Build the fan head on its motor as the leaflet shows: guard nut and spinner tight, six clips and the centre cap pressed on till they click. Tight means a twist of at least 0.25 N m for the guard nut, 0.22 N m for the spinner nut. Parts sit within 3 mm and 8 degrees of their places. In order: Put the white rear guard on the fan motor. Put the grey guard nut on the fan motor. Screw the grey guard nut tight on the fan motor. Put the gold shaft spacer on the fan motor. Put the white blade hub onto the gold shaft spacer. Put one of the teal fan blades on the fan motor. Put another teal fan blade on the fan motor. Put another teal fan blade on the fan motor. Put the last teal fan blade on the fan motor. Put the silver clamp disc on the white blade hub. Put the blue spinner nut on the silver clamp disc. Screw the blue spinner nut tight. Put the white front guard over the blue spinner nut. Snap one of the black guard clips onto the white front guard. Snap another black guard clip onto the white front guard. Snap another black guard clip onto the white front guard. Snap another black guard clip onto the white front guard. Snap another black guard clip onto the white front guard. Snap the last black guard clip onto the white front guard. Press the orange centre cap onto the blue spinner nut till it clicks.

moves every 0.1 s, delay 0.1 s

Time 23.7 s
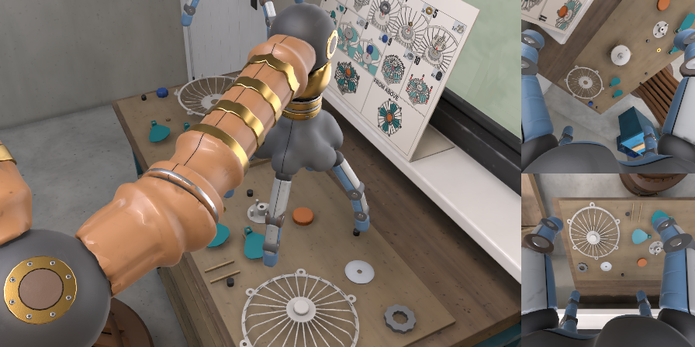C541 R513643393500600500535500594195t500390679i609500679m500610679r391500679e455583307 L493617514500600500542500409196t500634661i634500665m500366665r366500665e418503573

hold
hold
R496500508t500504500i496500500m500496500r504500500 L495508508500499500500t500494506i495500502m500505502r505500502
R493503518t500510500i490500500m500490500r510500500 L491519517500497500500t500495506i494500503m500506503r506500503
R491515530t500512500i488500500m500488500r512500500 L486532525500496500500t500495505i494500503m500506503r506500503
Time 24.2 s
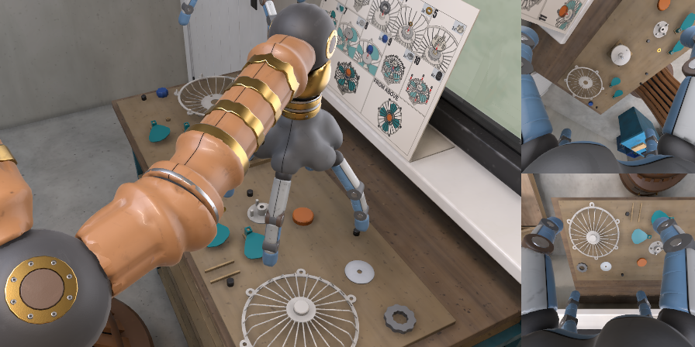C541 R513643394500600500535500594195t500391679i609500679m500609679r391500679e455583307 L493618515500600500542501409196t500636660i636500663m500364663r364500663e418504573

R489526540t500510500i489500500m500489500r511500500 L483543530500495499500t500495503i495500503m500505503r505500503
R487533545t500507500i489500500m500489500r511500500 L482551533500494499500t500497501i497500502m500503502r503500502
R486534546t500505500i489500500m500489500r511500500 L482553532500494500500t500490505i485500507m500515507r515500507
R486535545t500505500i489500500m500489500r511500500 L480554533500494500500t500498502i498500501m500502501r502500501
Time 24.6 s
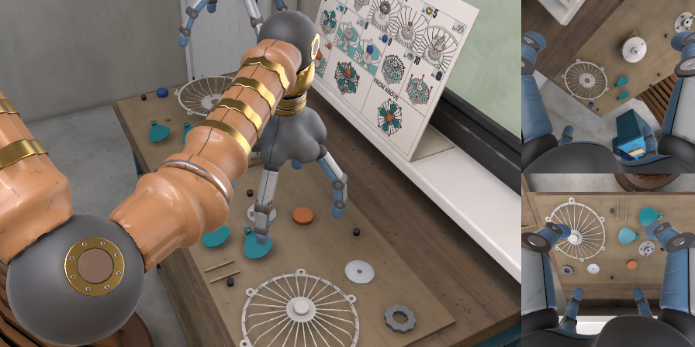C541 R509653410500600500535500594170t500405679i594500679m500594679r406500679e460590318 L487637528500600500549501413196t500629666i629500666m500371666r371500666e412514579

R486535545t500506500i489500500m500489500r511500500 L478554534500494499500t500494503i488500505m500512505r512500505
R487535547t500508500i489500500m500489500r511500500e508516539 L479553536500493499500t500504499i505500498m500495498r495500498
R487536548t500508500i489500500m500489500r511500500e508514542 L482552535500494499500t500499501i496500502m500504502r504500502
R486537548t500509500i489500500m500489500r511500500 L483551534501495499500t500493503i488500505m500512505r512500505
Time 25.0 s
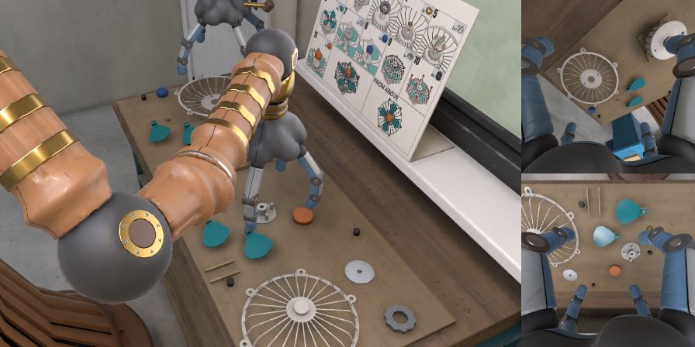C541 R504669431499600499535501594149t500412679i581500679m500581679r419500679e463599335 L479661543499600500558500418196t500624669i620500671m500380671r380500671e405528583

R485536548t500509500i489500500m500489500r511500500 L484547531501495499500t500501500i504500498m500496498r496500498
R487532546t500509500i488500500m500488500r512500500 L486535524501496499500e482533502
R490527542t500509500i488500500m500488500r512500500 L489522517e481531502
R492519532t500509500i488500500m500488500r512500500 L493510508501499500500e489519500
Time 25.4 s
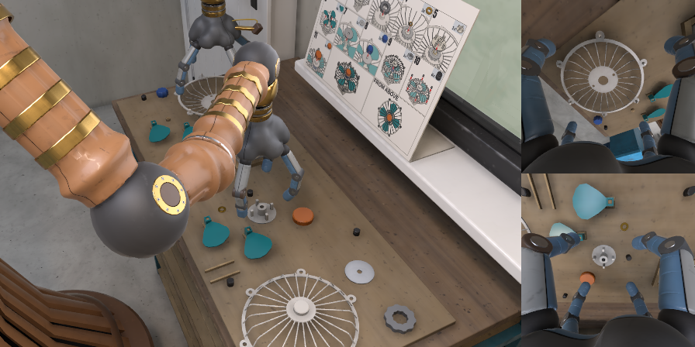C541 R498685452499600499535501594125t500423679i568500679m500568679r432500679e465605354 L472681557499600500563500423196t500624669i621500670m500379670r379500670e398543585

R494511521t500511500i488500500m500488500r512500500 Li502500499m500498499r498500499
R498504510t500512500i487500500m500487500r513500500 L500498498
Rt500512500i487500500m500487500r513500500
Rt500513500i487500500m500487500r513500500
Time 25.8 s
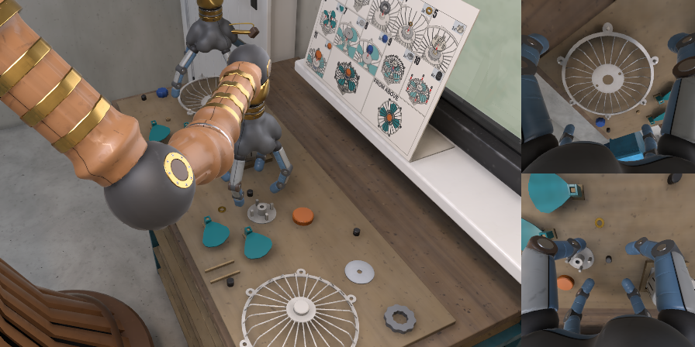C541 R496691463500600499535501594098t500436679i554500679m500554679r446500679e465607364 L471684559499600500564501423196t500627668i626500668m500374668r374500668e394547585

Rt500513500i487500500m500487500r513500500
Rt500513500i487500500m500487500r513500500
Rt500513499i487500499m500487499r513500499
Rt500513499i486500499m500486499r514500499 L499498499
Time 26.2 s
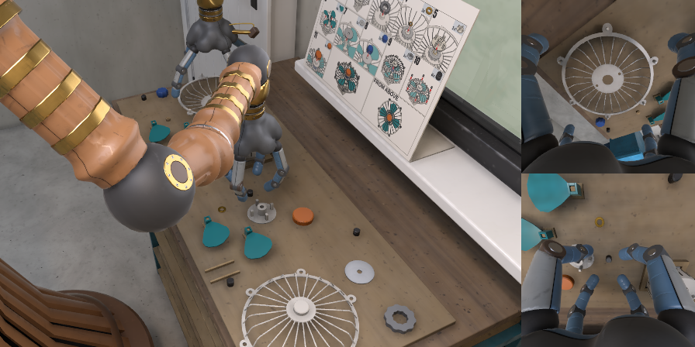C541 R496691463500600500535500594067t500452679i538500680m500538680r462500679e465607364 L471684559499600500564501423196t500627668i626500668m500374668r374500668e394547585

R500499498t500513500i488500500m500488500r512500500 L499498498
Rt500511500i495500500m500495500r505500500 L499498498
Rt500511500i495500500m500495500r505500500
Rt500502499i495500498m500495498r505500498
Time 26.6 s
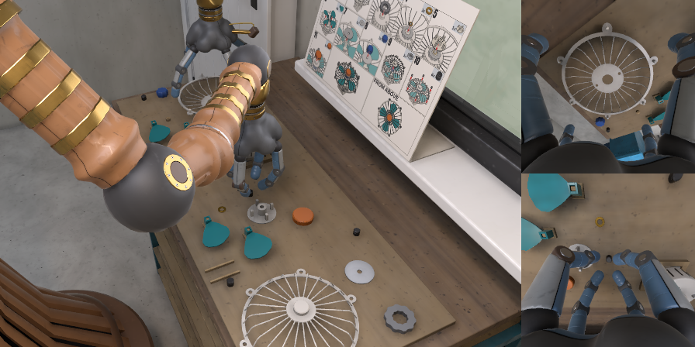C541 R496691462500600500535500594037t500468679i525500679m500525679r475500679e465607364 L471684559499600500564501423196t500627668i626500668m500374668r374500668e394547585

Rt500508496i482500492m500482492r518500492
Rt500504500i499500500m500499500r501500500
Rt500502502
Rt500500502
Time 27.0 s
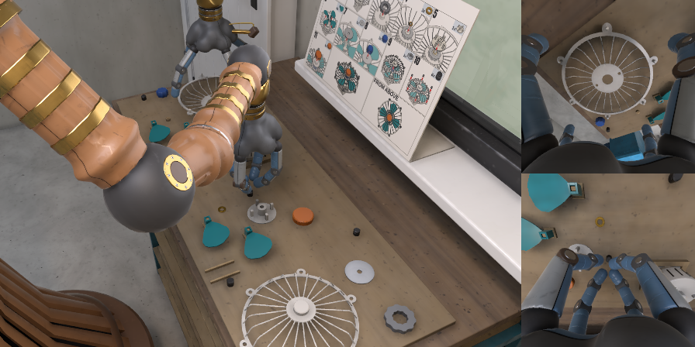C541 R496691462500600500535500594018t500476676i514500675m500514675r486500675e465607364 L471684559499600500564501423196t500627668i626500668m500374668r374500668e394547585

R499503499t500503498i496500498m500496498r504500498
R497511499t500502500i502500501m500502501r498500501
R496515500
R497515500i504500502m500504502r496500502
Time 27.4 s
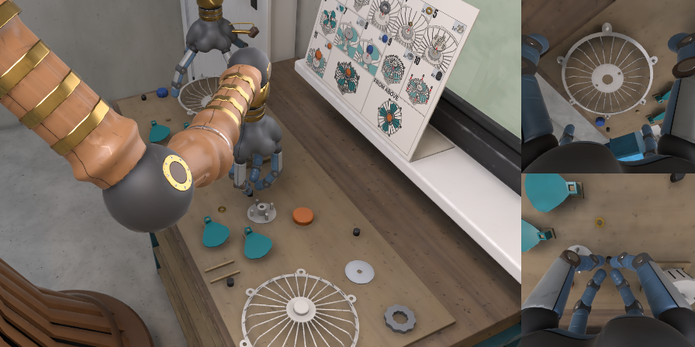C541 R496694462500600500535500594020t500478677i518500677m500518677r482500677e464607364 L471684559499600500564501423196t500627668i626500668m500374668r374500668e394547585

R498511499
hold
R500500499
hold
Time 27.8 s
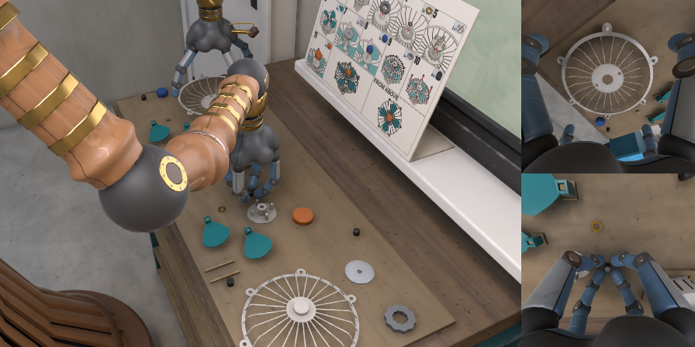C541 R495698463500600500535500594025t500477679i522500679m500522679r478500679e463609365 L471684559499600500564501423196t500627668i626500668m500374668r374500668e394547585

hold
R501501499t500506500i495500500m500495500r505500500
hold
R501502498i494500500m500494500r506500500
Rt500506499i493500499m500494499r506500499
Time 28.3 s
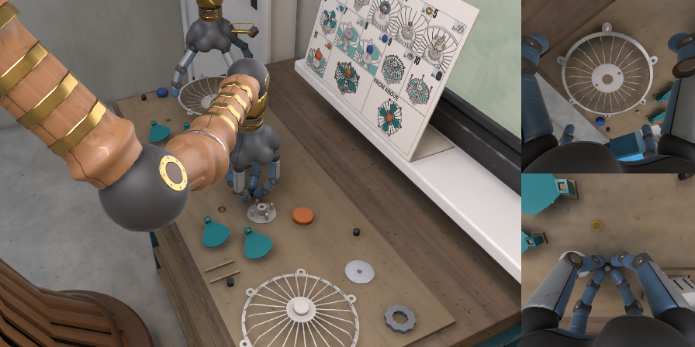C541 R495698463500600500535500594018t500481679i520500680m500519679r481500679e463608365 L471684559499600500564501423196t500627668i626500668m500374668r374500668e394547585

Rt500506500m500494500r506500500
Ri493501499m500494500r506500500
Rt500499500i492501499m500500499r501500500
hold
